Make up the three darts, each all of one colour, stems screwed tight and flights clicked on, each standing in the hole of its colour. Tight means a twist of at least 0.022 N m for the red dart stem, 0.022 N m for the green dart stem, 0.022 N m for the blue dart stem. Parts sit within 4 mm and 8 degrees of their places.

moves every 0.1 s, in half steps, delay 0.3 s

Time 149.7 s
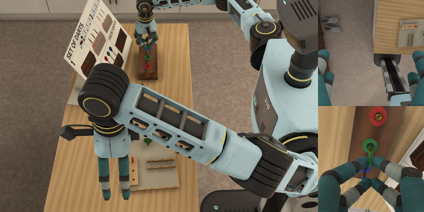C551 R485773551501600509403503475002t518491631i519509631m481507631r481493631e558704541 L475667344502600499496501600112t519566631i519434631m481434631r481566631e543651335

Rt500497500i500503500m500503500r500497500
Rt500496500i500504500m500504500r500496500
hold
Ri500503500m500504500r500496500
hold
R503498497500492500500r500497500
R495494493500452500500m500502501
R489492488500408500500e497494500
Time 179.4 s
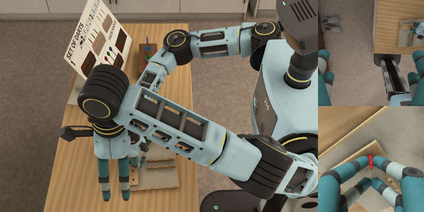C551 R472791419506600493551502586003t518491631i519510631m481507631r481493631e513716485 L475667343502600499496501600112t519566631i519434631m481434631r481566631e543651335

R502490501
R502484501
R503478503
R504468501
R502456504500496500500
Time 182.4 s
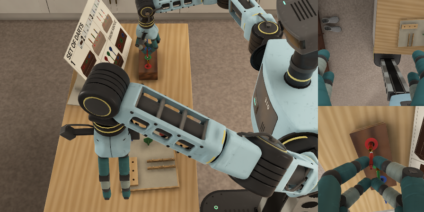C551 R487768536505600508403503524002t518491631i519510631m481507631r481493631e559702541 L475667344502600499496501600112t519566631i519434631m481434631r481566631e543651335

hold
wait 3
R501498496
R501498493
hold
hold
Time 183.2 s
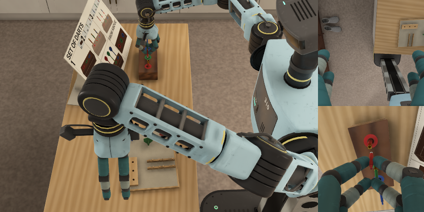C551 R487769537505600509402503520002t518491631i519510631m481507631r481493631e559703541 L475667344502600499496501600112t519566631i519434631m481434631r481566631e543651335

hold
R504504498
R505510497
R507512495
R507510495
hold
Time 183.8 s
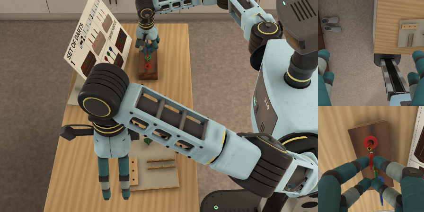C551 R486770536505600509402503520002t518491631i519510631m481507631r481493631e559703541 L475667344502600499496501600112t519566631i519434631m481434631r481566631e543651335

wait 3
R503498497
R501500496
R501504496
R501504498
R501504498
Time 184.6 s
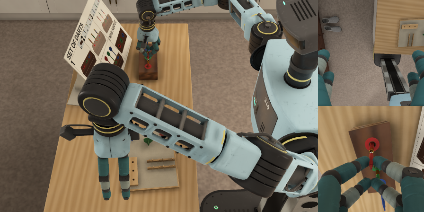C551 R487772536505600509402503520002t518491631i519510631m481507631r481493631e559703541 L475667344502600499496501600112t519566631i519434631m481434631r481566631e543651335

hold
hold
hold
R501500498t501505498i500494498m500496498r500504498
R500500497i500493498m500495498r500505498
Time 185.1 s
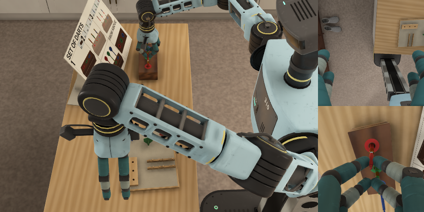C551 R487773536505600509402503520002t518491631i519510631m481507631r481493631e559703541 L475667344502600499496501600112t519566631i519434631m481434631r481566631e543651335

R500502497
R503504497500506500500t500505498m500495498r500505498
R508502496500546500500
R515502491500594500500
R517502488500628500500
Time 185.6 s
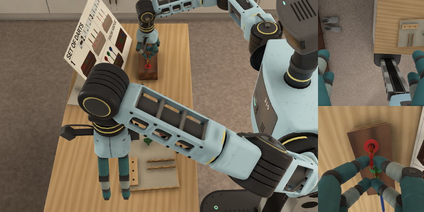C551 R487773535505600509402503521002t519492631i519510631m481506630r481494630e559703541 L475667344502600499496501600112t519566631i519434631m481434631r481566631e543651335

R517502485500642500500e493498499
R514502483500644500500e494496498
R512502479500646500500e493496499
R508502478500646497500
R503500477500646497500
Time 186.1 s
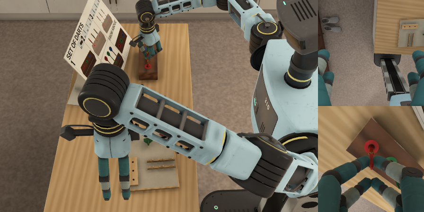C551 R486773533509600503442503582001t519492631i519510631m481506630r481494630e558704541 L475667344502600499496501600112t519566631i519434631m481434631r481566631e543651335

R496500479498644499500
R492500481500644500500
R490502484500644500500
R488502486500646500500
R486502489498646499500
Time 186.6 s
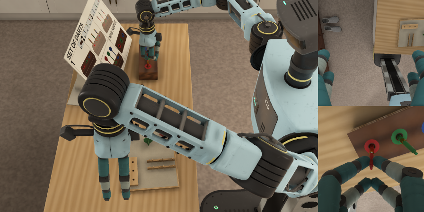C551 R483773531507599493545503589001t519492631i519510631m481506630r481494630e558703541 L475667344502600499496501600112t519566631i519434631m481434631r481566631e543651335

R482502493498646499500
R481502498498644499500
R480502502500644500500e499496502
R484502507500646500500e497496500
R486502512500646500500e497496500
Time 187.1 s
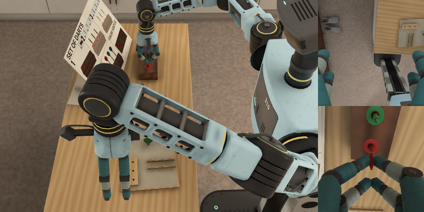C551 R480774533497599490600503502001t519492631i519510631m481506630r481494630e559704541 L475667344502600499496501600112t519566631i519434631m481434631r481566631e543651335

R487502516500646500500i501493497
R491502518500644500500
R495502519500644500500
R498502519500644500500i501493497
R503502518500646500500i501493497
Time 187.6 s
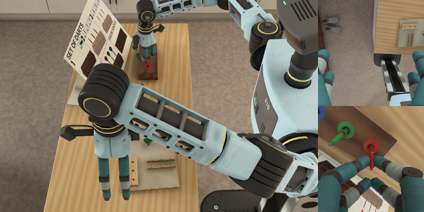C551 R480774537491600499539503408001t519492631i519509631m481506630r481494630e559703541 L475667344502600499496501600112t519566631i519434631m481434631r481566631e543651335

R507502516500646500500i501493497
R513502516502646501500i501493498
R516502513502636501500i501493498
R512502507502596501500i502493498
R507502503500550500500i502493497
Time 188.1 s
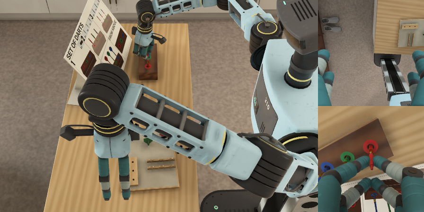C551 R484774538495600508437503423001t519492631i519510631m481506630r481494630e558703541 L475667344502600499496501600112t519566631i519434631m481434631r481566631e543651335

R503502500500518500500i502493497
Ri502493497
Ri502493497
Ri502493497
Rt500503498i501495498m500496498r500504498
